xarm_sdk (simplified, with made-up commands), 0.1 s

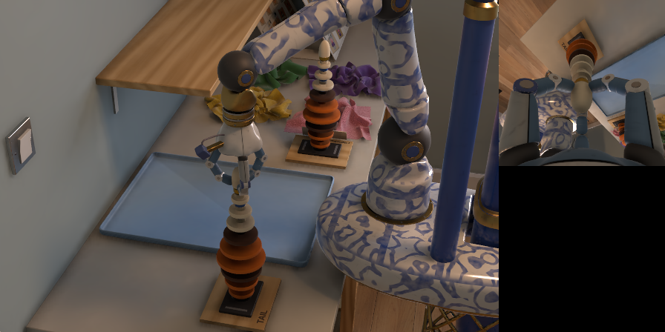R 343 257 306, 0 0 -100, 50 -87 0, 23, tips 0 -20 131, 17 10 131, -17 10 130. Base. Camera -99 1492 1184, 27 -80 -54, -95 -32 -1
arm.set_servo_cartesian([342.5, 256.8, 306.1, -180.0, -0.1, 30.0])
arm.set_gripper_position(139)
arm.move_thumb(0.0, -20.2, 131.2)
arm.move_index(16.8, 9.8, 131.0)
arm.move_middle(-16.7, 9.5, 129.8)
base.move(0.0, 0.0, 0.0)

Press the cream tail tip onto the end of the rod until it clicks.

arm.set_servo_cartesian([342.5, 256.9, 302.0, -180.0, 0.0, 30.0])
arm.set_gripper_position(52)
arm.move_thumb(0.0, -3.3, 120.3)
arm.move_index(-5.3, -3.1, 112.0)
arm.move_middle(5.0, -3.4, 113.3)
base.move(0.2, -0.1, 0.0)
